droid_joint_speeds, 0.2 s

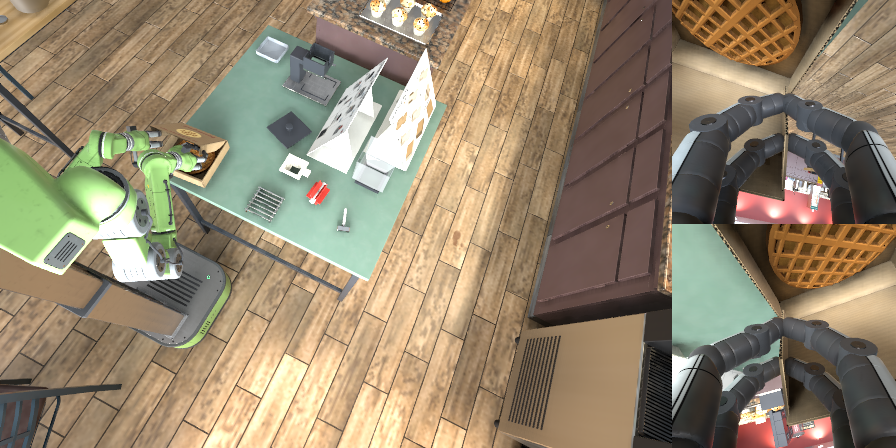R joints -32 -26 27 121 130 100 101, 458 -55 907, 68 5 -73, 17 96 22, 0, tips 18 -5 145, 18 5 145, -18 6 145, -18 -7 146. L joints -26 -35 31 124 129 99 104, 441 120 908, 68 6 -73, -31 93 -22, 0, tips 18 4 145, 18 -5 145, -18 -5 145, -18 8 146. Torso joints 689. Base. Camera -22 -723 2064, 38 7 -92, 43 -89 11

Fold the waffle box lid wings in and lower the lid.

[-0.14, -0.15, -0.27, 0.12, 0.03, -0.60, 0.49, 1.00, 0.000, 0.000, 0.000, 0.000, 0.000, 0.000, 0.000, 0.000, 0.000, 0.000, 0.000, 0.000, -0.20, -0.15, -0.32, 0.15, -0.03, -0.62, 0.58, 1.00, 0.000, 0.000, 0.000, 0.000, 0.000, 0.000, 0.000, 0.000, 0.000, 0.000, 0.000, 0.000, 0.000, 0.000, 0.000, 0.00]
